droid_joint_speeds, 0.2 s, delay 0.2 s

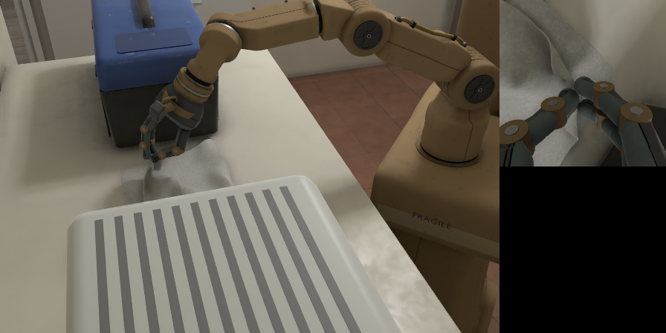R joints 49 54 44 -15 56 20, 414 -412 51, 37 -42 -83, 1 -89 46, 0, tips 0 -10 123, 10 1 124, -10 2 123. Torso joints 288. Camera 963 106 567, -69 -41 -60, -50 86 -2

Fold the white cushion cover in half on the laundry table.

[0.00, 0.13, -0.05, 0.02, -0.09, 0.03, 1.00, 0.000, 0.000, 0.000, 0.000, 0.000, 0.000, 0.000, 0.000, 0.000, 0.000]
